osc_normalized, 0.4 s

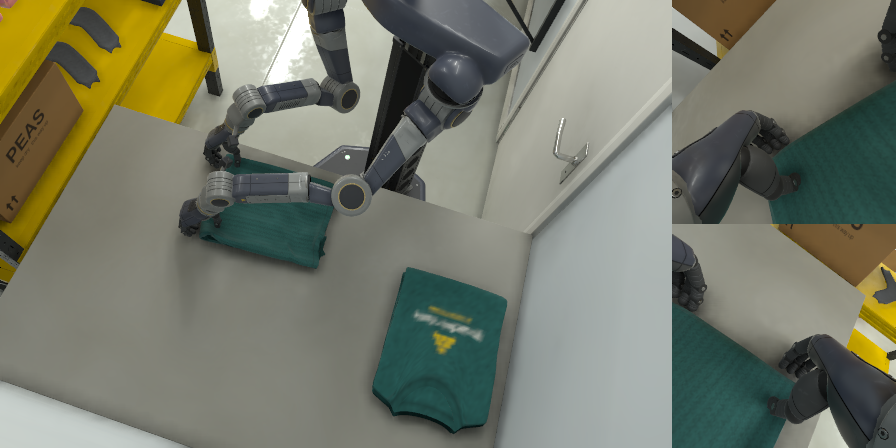R 462 -166 22, 3 30 -95, 66 -72 -20, 43, tips 15 18 124, 21 76 125, 4 76 125, -12 76 121, -28 78 109. L 614 -54 21, -8 20 -98, -62 76 21, 43, tips 15 -17 124, 21 -75 125, 4 -76 125, -13 -76 122, -28 -78 110. Base. Camera 820 567 1409, -31 -26 -91, -75 66 6

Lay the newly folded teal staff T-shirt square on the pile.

[-0.003, 0.007, -0.014, -0.048, -0.045, 0.001, 0.31, 0.003, 0.059, -0.010, 0.000, -0.026, -0.003, 0.000, -0.016, -0.001, -0.003, -0.031, -0.004, 0.000, -0.032, 0.000, -0.003, 0.007, -0.014, -0.049, -0.048, 0.000, 0.30, 0.002, -0.056, -0.006, 0.000, 0.032, -0.004, 0.000, 0.015, -0.003, 0.000, 0.036, 0.000, 0.000, 0.037, 0.000, 0.000, 0.000, 0.000]
